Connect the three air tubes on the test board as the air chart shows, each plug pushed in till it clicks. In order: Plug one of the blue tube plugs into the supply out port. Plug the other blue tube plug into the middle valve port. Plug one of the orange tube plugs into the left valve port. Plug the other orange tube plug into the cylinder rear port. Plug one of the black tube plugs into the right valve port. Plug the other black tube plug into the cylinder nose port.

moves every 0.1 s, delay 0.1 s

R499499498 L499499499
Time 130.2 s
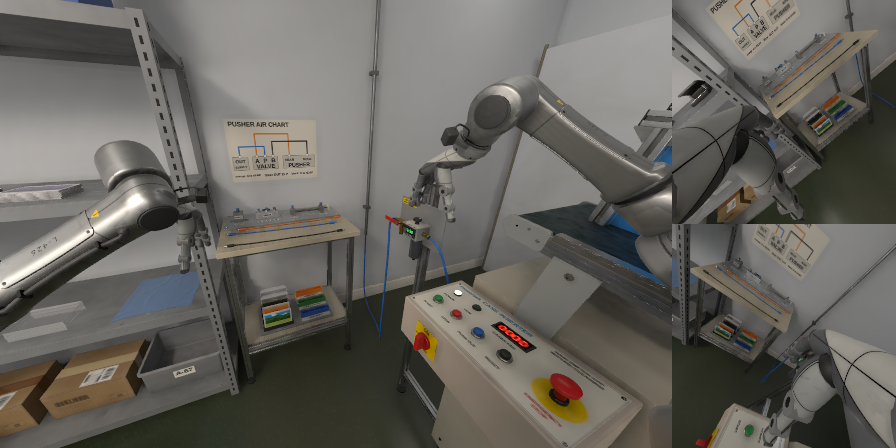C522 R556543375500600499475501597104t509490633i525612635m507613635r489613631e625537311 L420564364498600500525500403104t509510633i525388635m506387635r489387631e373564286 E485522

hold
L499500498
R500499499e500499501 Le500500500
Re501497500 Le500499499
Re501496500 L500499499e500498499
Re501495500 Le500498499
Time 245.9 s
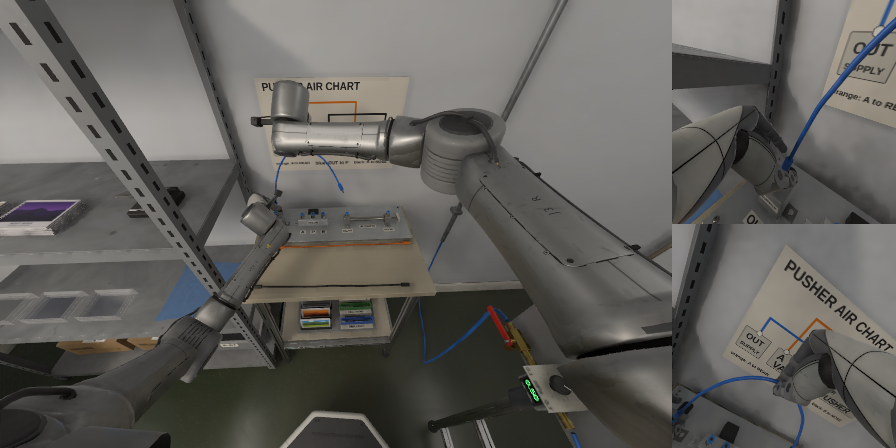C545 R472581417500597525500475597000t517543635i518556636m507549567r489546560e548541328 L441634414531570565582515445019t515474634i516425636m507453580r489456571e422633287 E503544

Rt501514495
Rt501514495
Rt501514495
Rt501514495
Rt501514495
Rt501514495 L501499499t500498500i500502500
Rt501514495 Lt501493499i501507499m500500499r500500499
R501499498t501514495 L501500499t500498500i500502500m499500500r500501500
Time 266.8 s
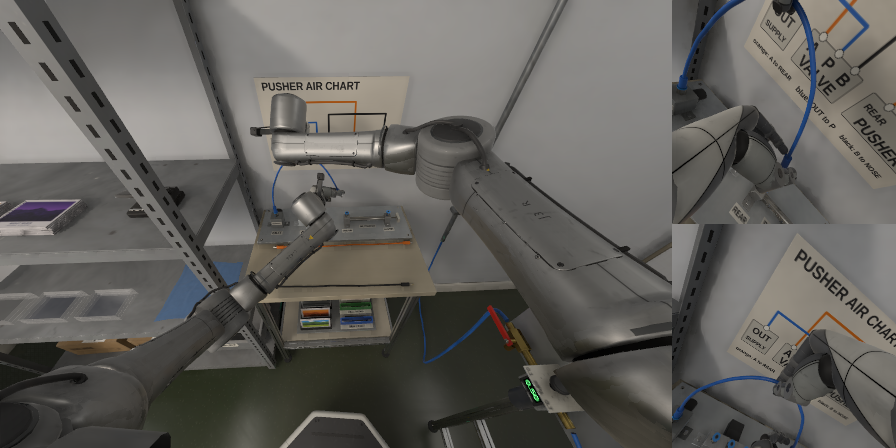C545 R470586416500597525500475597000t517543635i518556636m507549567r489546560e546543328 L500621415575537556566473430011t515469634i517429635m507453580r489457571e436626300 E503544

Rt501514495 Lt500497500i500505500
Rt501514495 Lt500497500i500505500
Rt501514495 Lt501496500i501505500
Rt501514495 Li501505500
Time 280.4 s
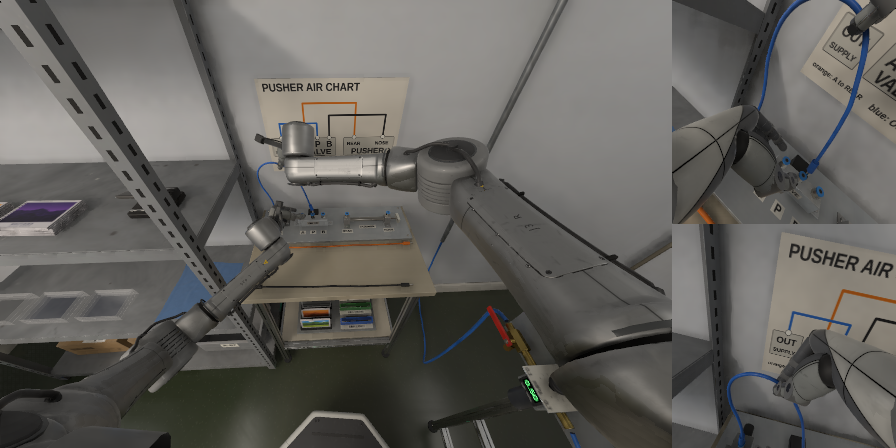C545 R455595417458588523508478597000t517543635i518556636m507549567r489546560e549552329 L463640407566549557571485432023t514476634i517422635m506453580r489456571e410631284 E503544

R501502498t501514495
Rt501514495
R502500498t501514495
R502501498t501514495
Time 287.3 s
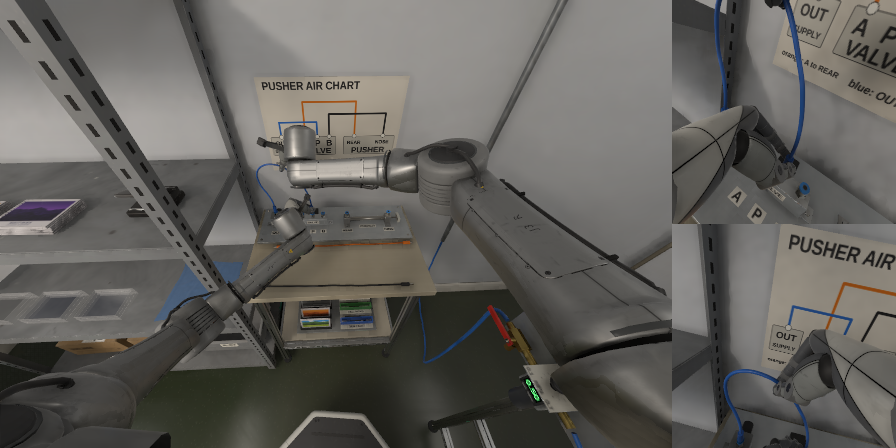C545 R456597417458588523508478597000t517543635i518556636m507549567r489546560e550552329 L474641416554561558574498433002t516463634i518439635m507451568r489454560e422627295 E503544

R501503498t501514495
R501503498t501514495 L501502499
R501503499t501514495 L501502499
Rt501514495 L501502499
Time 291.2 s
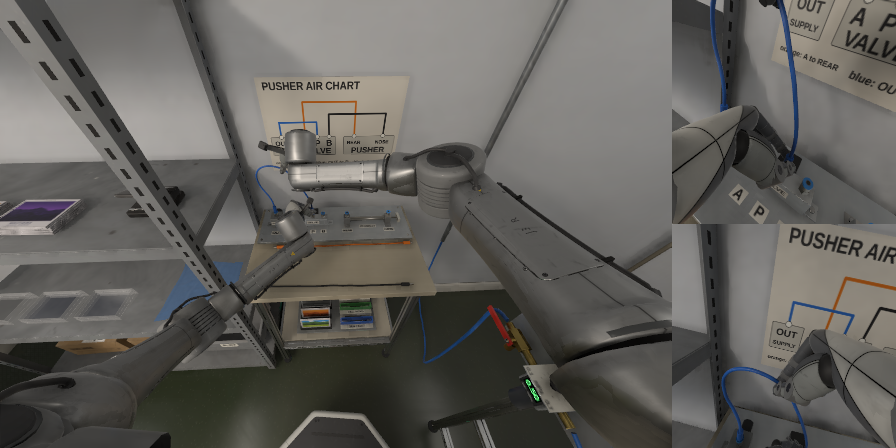C545 R456599417458588523508478597000t517543635i518556636m507549567r489546560e549554329 L475644416552564557574501433000t517461633i518439635m507451568r489454560e423627295 E503544

Rt501514495 L501494499t503470487
Rt501514495 L501493499t503470487
Rt501514495 L501491498t503470487
Rt501514495 L501490498t503470487
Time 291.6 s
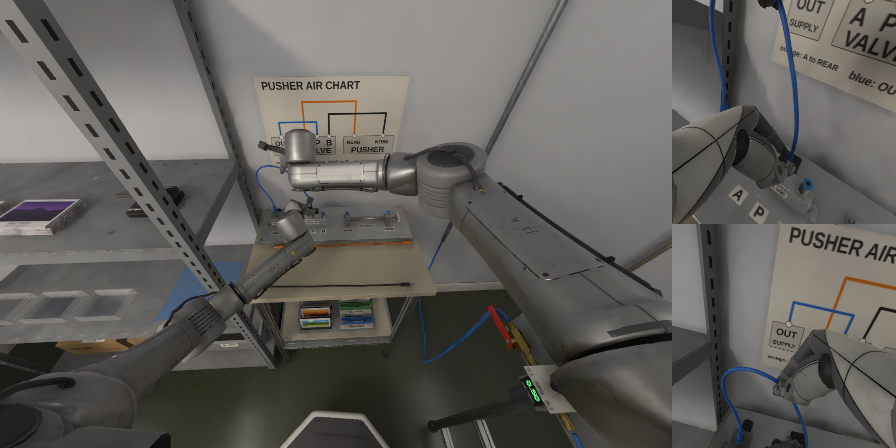C545 R456599417458588523508478597000t517543635i518556636m507549567r489546560e550554328 L475644415552564557574500433000t517461633i518439635m507451568r489454560e423627295 E503544

Rt501514495 L501491498t503470486
Rt501514495 Lt503470486
Rt501514495 Lt503470487
Rt501514495 Lt503470487
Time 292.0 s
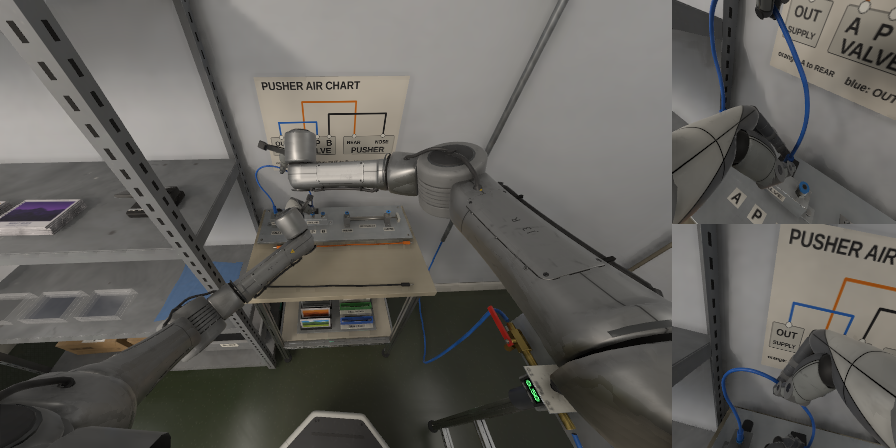C545 R456599417458588523508478597000t517543635i518556636m507549567r489546560e550554329 L475641416552563558574501433000t517461633i518439635m507451568r489454560e423627296 E503544

Rt501514495 Lt503470487
Rt501514495 Lt503470487
Rt501514495 Lt503470487
Rt501514495 Lt503470487
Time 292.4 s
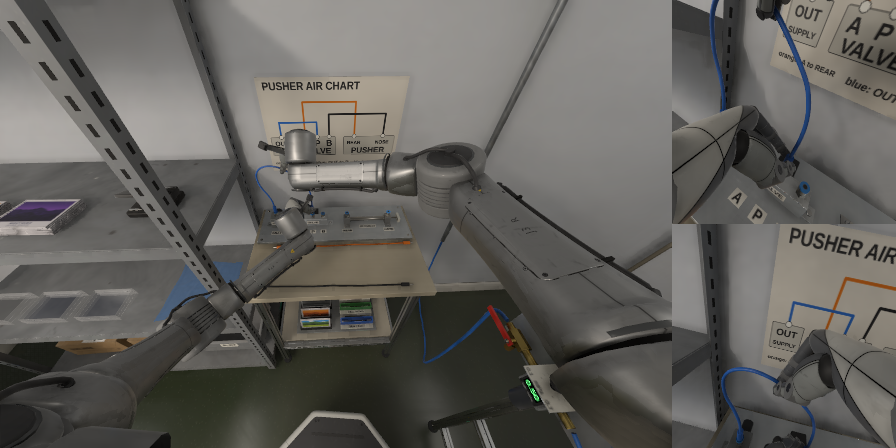C545 R456599417458588523508478597000t517543635i518556636m507549567r489546560e549554329 L475641416552563558574501433000t517461633i518439635m507451568r489454560e423627296 E503544

Rt501514495 Lt503470487
Rt501514495 L500500499t503470487
Rt501514495 Lt503470487
Rt501514495 Lt503470487
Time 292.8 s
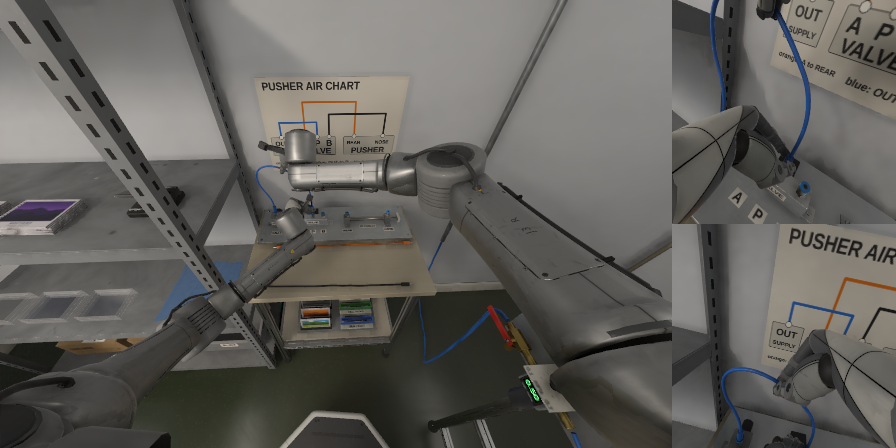C545 R456599417458588523508478597000t517543635i518556636m507549567r489546560e549554329 L475641416552563558574501433000t517461633i518439635m507451568r489454560e423627296 E503544

Rt501514495 Lt503470487
Rt501514495 Lt503470487i505530485
Rt501514495 L501500499t503470487
Rt501514495 L501501499t503470487
Rt501514495 L501503499t503470487
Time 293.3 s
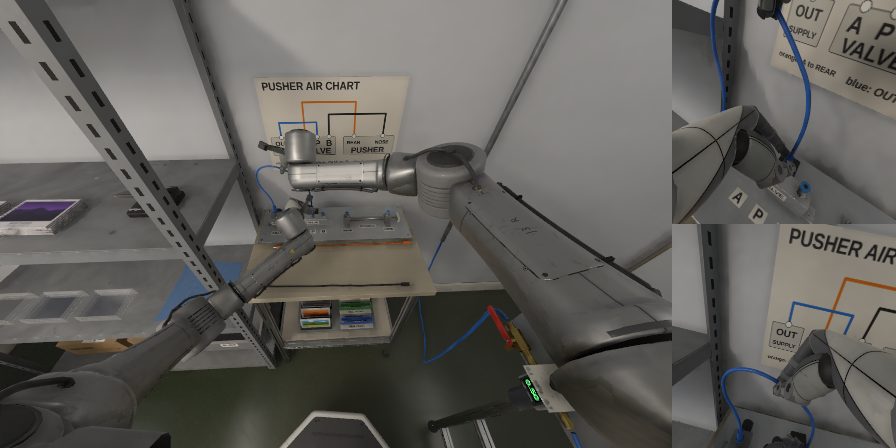C545 R456599417458588523508478597000t517543635i518556636m507549567r489546560e549554329 L475641416552563558574501433000t517461633i518439635m507451568r489454560e423627296 E503544

Rt501514495 L501504499t503470486
Rt501514495 L501504499t503470487
Rt501514495 L501504499t503470487
Rt501514495 L501505499t503470487
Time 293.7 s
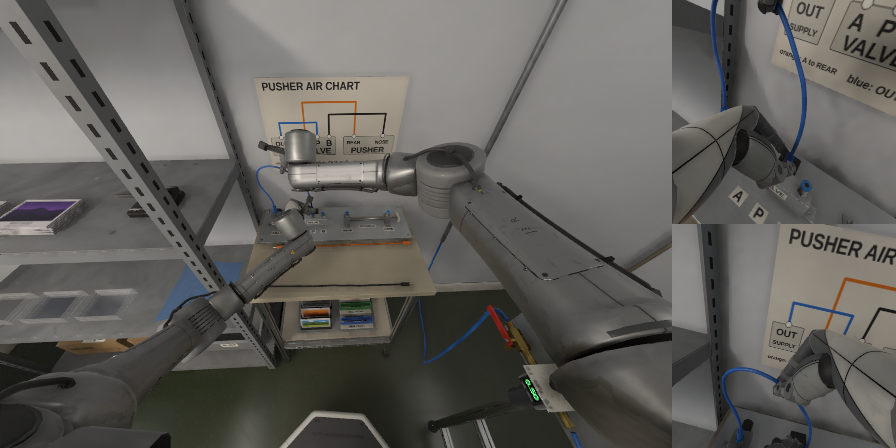C545 R456599417458588523508478597000t517543635i518556636m507549567r489546560e549554329 L475643416552563558574501433000t517461633i518439635m507451568r489454560e423627296 E503544

Rt501514495 L501505499t503470487
Rt501514495 L501506499t503470487
Rt501514495 L500508499t503470487e500499502
Rt501514495 L500509499t503471487
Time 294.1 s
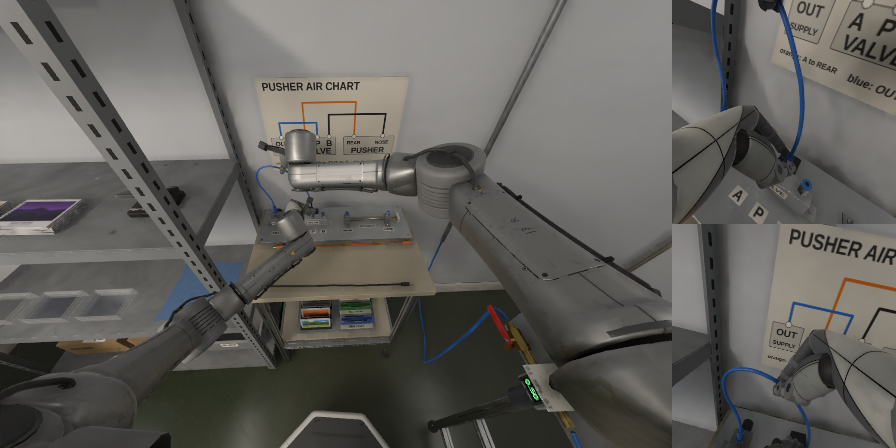C545 R456599417458588523508478597000t517543635i518556636m507549567r489546560e549554329 L475643416552563558574501433000t517461633i518439635m507451568r489454560e424628296 E503544

Rt501514495 L500510500t503471487
Rt501514495 L501511500t503471487
Rt501514495 Lt503471487
Rt501514495 Lt503471487
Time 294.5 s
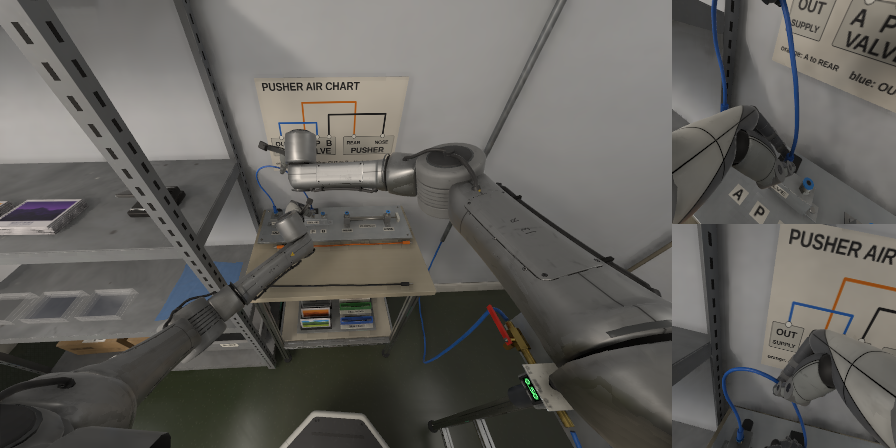C545 R456599417458588523508478597000t517543635i518556636m507549567r489546560e549554330 L475644416552563558574501433000t517461633i518439635m507451568r489454560e423627296 E503544

Rt501514495 Lt503471487
Rt501514495 Lt503471487
Rt501514495 Lt503471487
Rt501514495 Lt503471487
Rt501514495 Lt503471487
Rt501514495 L501505499t503471487
Rt501514495 L500504499t503471487
Rt501514495 L500502499t503471487
Rt501514495 L501501499t503471487
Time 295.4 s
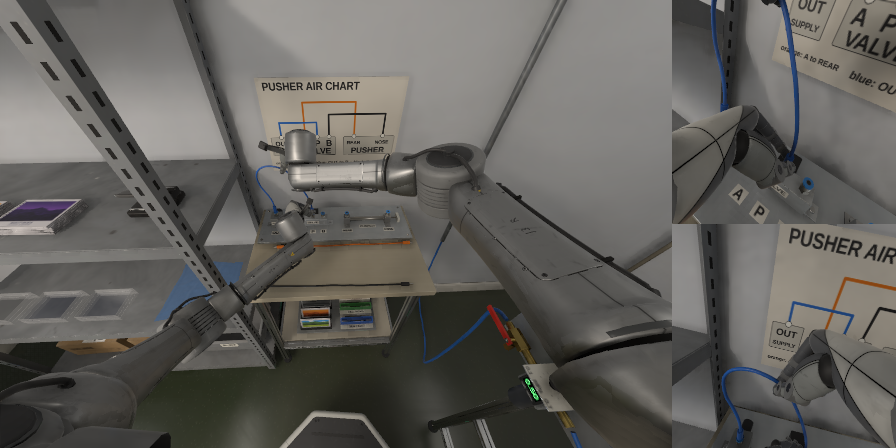C545 R456599417458588523508478597000t517543635i518556636m507549567r489546560e549554329 L475644416552563558574501433000t517461633i518439635m507451568r489454560e423627296 E503544

Rt501514495 L501499499t503471487
Rt501514495 L501498499t503471487
Rt501514495 L501497499t503470487
Rt501514495 L501495499t503470487
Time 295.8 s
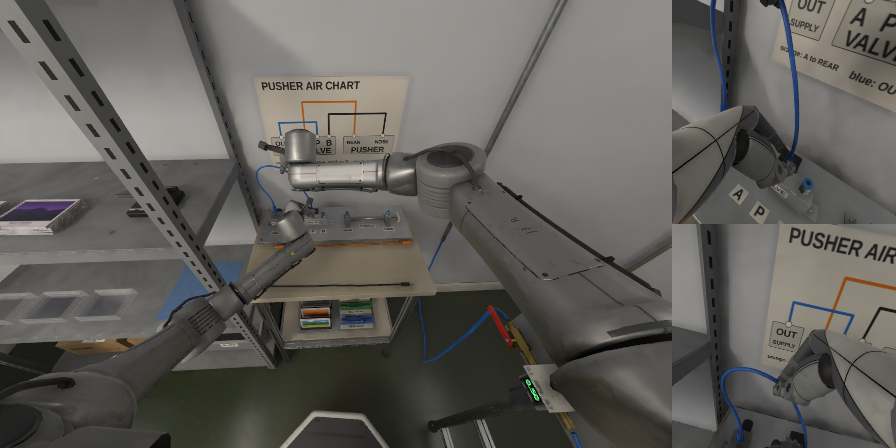C545 R456599417458588523508478597000t517543635i518556636m507549567r489546560e549554329 L475644416552563557574500433000t517461633i518439635m507451568r489454560e423627295 E503544

Rt501514495 Lt503470486
Rt501514495 Lt503470486
Rt501514495 Lt503470486
Rt501514495 Lt503470486
Rt501514495 Lt503470486
Rt501514495 Lt503470486
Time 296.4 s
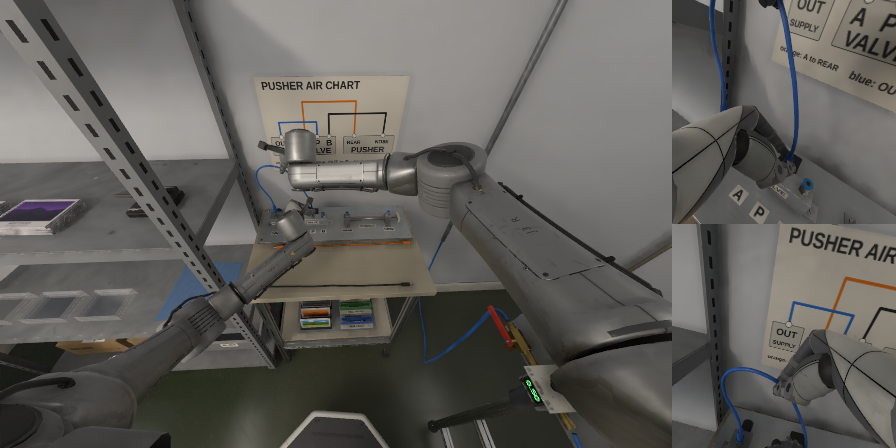C545 R456599417458588523508478597000t517543635i518556636m507549567r489546560e550554328 L475644415552564557574500433000t517461633i518439635m507451568r489454560e423627295 E503544

Rt501514495 Lt503470486
Rt501514495 Lt503470486
Rt501514495 Lt502477491i504523490
Rt500506498i501495498m500499503r500499503 Lt500492497i501508497
Rt498492499i499512501m500498508r500499506 Lt500501500i501500500
Rt497483500i498520500m500500509r500500508 Li501500500
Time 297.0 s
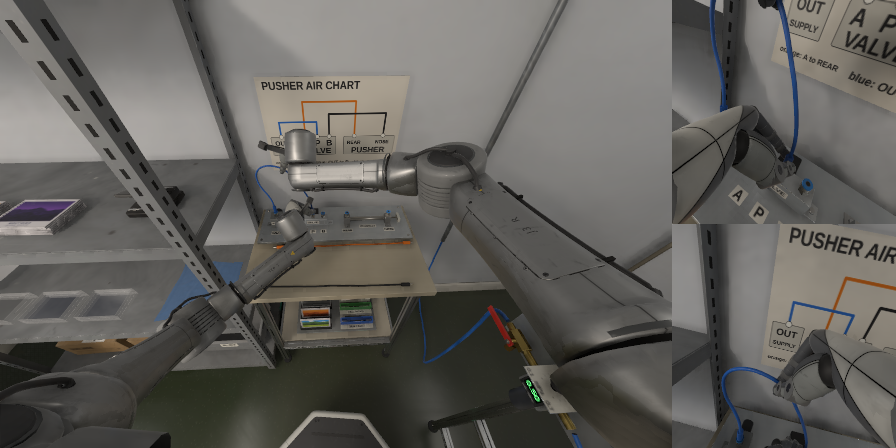C545 R456599417458588523508478597000t517542635i518557636m507548569r489546562e550554328 L475644415552564557574501433001t517462634i517438636m507451568r489454560e423627295 E503544

Rt497482499i498520500m500499508r500499506 Li501500500
Rt498488500i499512499m500500506r500499505 Lt500500499i500500499
Rr500498503 Lt499502499i499498499
Rr500499502 Lt499507500i499493499m500501503r500501503
